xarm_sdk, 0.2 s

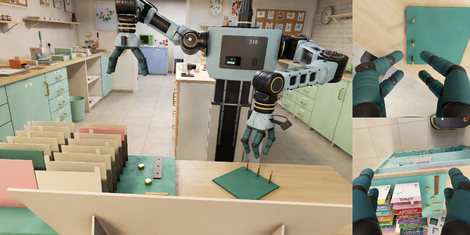R 364 -450 300, 0 0 -100, 0 100 0, 112, tips 19 -66 131, 19 66 131, -19 66 131, -19 -66 131. L 516 15 93, 0 0 -100, 67 -74 0, 26, tips 19 21 131, 19 -21 131, -19 -21 131, -19 21 131. Base. Camera 1240 -190 441, -94 -8 -33, -10 99 4
right.set_servo_cartesian([363.8, -449.6, 299.6, 179.9, -0.1, -180.0])
right.set_gripper_position(850)
right.move_thumb(18.6, -65.8, 131.2)
right.move_index(18.6, 65.7, 131.2)
right.move_middle(-18.6, 65.7, 131.2)
right.move_ring(-18.6, -65.7, 131.2)
left.set_servo_cartesian([516.3, 14.9, 93.3, -179.8, 0.0, 42.4])
left.set_gripper_position(194)
left.move_thumb(18.6, 21.2, 131.2)
left.move_index(18.6, -20.5, 131.3)
left.move_middle(-18.6, -20.5, 131.3)
left.move_ring(-18.6, 20.5, 131.3)
base.move(0.0, 0.0, 0.0)

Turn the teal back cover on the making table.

left.set_servo_cartesian([519.2, 14.6, 67.4, -179.9, 0.0, 42.4])
left.set_gripper_position(198)
left.move_thumb(18.5, 21.4, 131.5)
left.move_index(18.6, -20.9, 131.3)
left.move_middle(-18.6, -20.9, 131.3)
left.move_ring(-18.6, 20.9, 131.3)
